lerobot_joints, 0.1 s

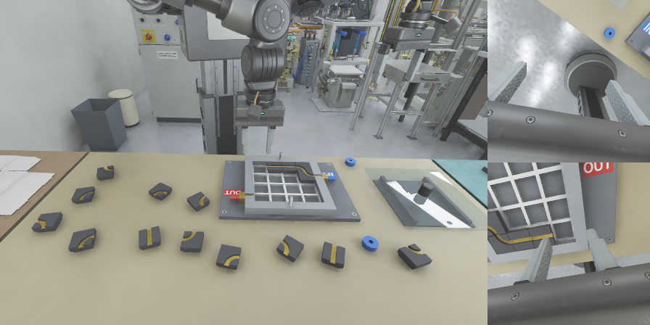R joints 98 8 -111 101 -70 3 19, 481 -67 944, 1 0 -100, -29 -96 0, 49. L joints 125 47 -121 118 -76 19 157, 460 340 1090, 0 0 -100, 0 -100 0, 110. Torso joints 784. Base. Camera 961 -277 1265, -77 28 -57, 33 94 2
{"right_j1.pos": 97.8, "right_j2.pos": 8.3, "right_j3.pos": -110.6, "right_j4.pos": 101.4, "right_j5.pos": -69.6, "right_j6.pos": 3.2, "right_j7.pos": 19.3, "right_grip.pos": 45, "left_j1.pos": 125.3, "left_j2.pos": 46.9, "left_j3.pos": -120.7, "left_j4.pos": 118.2, "left_j5.pos": -75.7, "left_j6.pos": 18.9, "left_j7.pos": 157.2, "left_grip.pos": 100, "t1.pos": 783.6, "forward.pos": 0.0, "left.pos": 0.0, "turn_left.pos": 0.0}

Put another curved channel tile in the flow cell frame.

{"right_j1.pos": 99.1, "right_j2.pos": 17.5, "right_j3.pos": -112.7, "right_j4.pos": 108.6, "right_j5.pos": -68.7, "right_j6.pos": 2.2, "right_j7.pos": 15.1, "right_grip.pos": 45, "left_j1.pos": 125.5, "left_j2.pos": 47.0, "left_j3.pos": -120.7, "left_j4.pos": 118.2, "left_j5.pos": -75.8, "left_j6.pos": 19.0, "left_j7.pos": 157.1, "left_grip.pos": 100, "t1.pos": 782.5, "forward.pos": 0.0, "left.pos": 0.0, "turn_left.pos": 0.0}
